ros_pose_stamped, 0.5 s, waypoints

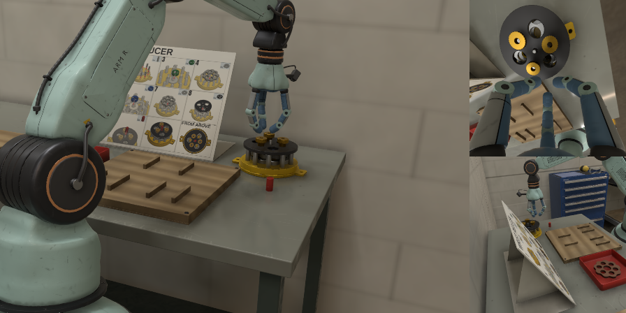R 430 -342 122, 0 0 -100, -98 -19 0, 23, tips 0 -21 146, 16 9 146, -17 10 145. Base. Camera -703 -244 409, 95 -3 -31, -1 -100 6
pose: {position: {x: 0.4304, y: -0.3423, z: 0.1216}, orientation: {x: 0.772, y: -0.636, z: 0.002, w: 0.000}}
gripper: {position: 0.0229}
thumb: {thumb_x: 0.0000, thumb_y: -0.0207, thumb_z: 0.1460}
index: {index_x: 0.0157, index_y: 0.0089, index_z: 0.1455}
middle: {middle_x: -0.0170, middle_y: 0.0098, middle_z: 0.1454}
base: {forward: 0.0000, left: 0.0000, turn_left: 0.000}

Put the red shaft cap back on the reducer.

pose: {position: {x: 0.3295, y: -0.3527, z: 0.0589}, orientation: {x: 0.772, y: -0.636, z: -0.002, w: 0.001}}
gripper: {position: 0.0261}
thumb: {thumb_x: 0.0000, thumb_y: -0.0212, thumb_z: 0.1469}
index: {index_x: 0.0181, index_y: 0.0101, index_z: 0.1464}
middle: {middle_x: -0.0188, middle_y: 0.0104, middle_z: 0.1462}
base: {forward: -0.0001, left: -0.0001, turn_left: 0.000}
